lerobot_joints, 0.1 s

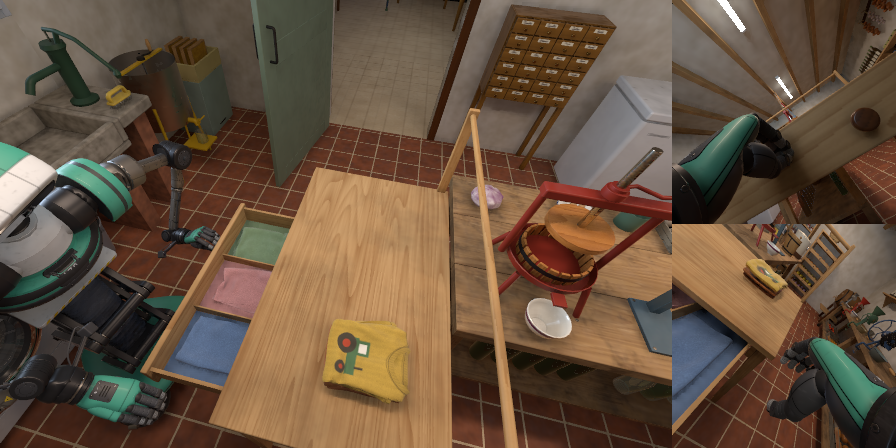R joints 67 64 -47 130 52 -74 45, 522 -178 904, 14 3 -99, 96 22 14, 60, tips 15 10 124, 22 84 126, 4 84 126, -13 85 122, -27 87 110. L joints 22 80 -97 116 84 103 -36, 309 331 724, 93 3 -38, -38 -1 -93, 0, tips 15 -44 123, 22 -51 125, 5 -49 125, -13 -51 121, -28 -53 110. Torso joints 156. Base. Camera 951 -181 1732, -19 62 -76, 94 35 5
{"right_j1.pos": 67.1, "right_j2.pos": 64.3, "right_j3.pos": -46.8, "right_j4.pos": 129.5, "right_j5.pos": 51.8, "right_j6.pos": -74.0, "right_j7.pos": 45.4, "right_grip.pos": 62, "right_thumb_x.pos": 14.7, "right_thumb_y.pos": 9.6, "right_thumb_z.pos": 124.3, "right_index_x.pos": 21.5, "right_index_y.pos": 84.1, "right_index_z.pos": 125.6, "right_middle_x.pos": 3.8, "right_middle_y.pos": 84.3, "right_middle_z.pos": 125.5, "right_ring_x.pos": -12.8, "right_ring_y.pos": 84.7, "right_ring_z.pos": 121.6, "right_little_x.pos": -27.2, "right_little_y.pos": 86.8, "right_little_z.pos": 109.5, "left_j1.pos": 22.0, "left_j2.pos": 80.3, "left_j3.pos": -96.9, "left_j4.pos": 115.5, "left_j5.pos": 84.3, "left_j6.pos": 102.7, "left_j7.pos": -36.4, "left_grip.pos": 0, "left_thumb_x.pos": 14.7, "left_thumb_y.pos": -44.2, "left_thumb_z.pos": 123.2, "left_index_x.pos": 21.8, "left_index_y.pos": -50.8, "left_index_z.pos": 125.3, "left_middle_x.pos": 4.7, "left_middle_y.pos": -49.4, "left_middle_z.pos": 125.0, "left_ring_x.pos": -12.7, "left_ring_y.pos": -50.8, "left_ring_z.pos": 121.5, "left_little_x.pos": -27.7, "left_little_y.pos": -52.8, "left_little_z.pos": 109.6, "t1.pos": 156.0, "forward.pos": 0.0, "left.pos": 0.0, "turn_left.pos": 0.0}

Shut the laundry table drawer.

{"right_j1.pos": 67.1, "right_j2.pos": 64.2, "right_j3.pos": -46.9, "right_j4.pos": 129.4, "right_j5.pos": 51.8, "right_j6.pos": -74.1, "right_j7.pos": 45.4, "right_grip.pos": 62, "right_thumb_x.pos": 14.8, "right_thumb_y.pos": 10.2, "right_thumb_z.pos": 124.3, "right_index_x.pos": 21.5, "right_index_y.pos": 84.3, "right_index_z.pos": 125.6, "right_middle_x.pos": 3.8, "right_middle_y.pos": 84.5, "right_middle_z.pos": 125.5, "right_ring_x.pos": -12.8, "right_ring_y.pos": 84.9, "right_ring_z.pos": 121.6, "right_little_x.pos": -27.5, "right_little_y.pos": 86.0, "right_little_z.pos": 109.5, "left_j1.pos": 24.8, "left_j2.pos": 80.2, "left_j3.pos": -93.8, "left_j4.pos": 114.5, "left_j5.pos": 87.6, "left_j6.pos": 97.7, "left_j7.pos": -35.1, "left_grip.pos": 0, "left_thumb_x.pos": 17.2, "left_thumb_y.pos": -57.9, "left_thumb_z.pos": 117.9, "left_index_x.pos": 19.9, "left_index_y.pos": -41.7, "left_index_z.pos": 122.3, "left_middle_x.pos": 4.9, "left_middle_y.pos": -46.1, "left_middle_z.pos": 123.4, "left_ring_x.pos": -12.7, "left_ring_y.pos": -50.7, "left_ring_z.pos": 121.5, "left_little_x.pos": -27.8, "left_little_y.pos": -53.5, "left_little_z.pos": 109.6, "t1.pos": 156.0, "forward.pos": 0.1, "left.pos": -0.1, "turn_left.pos": 0.0}
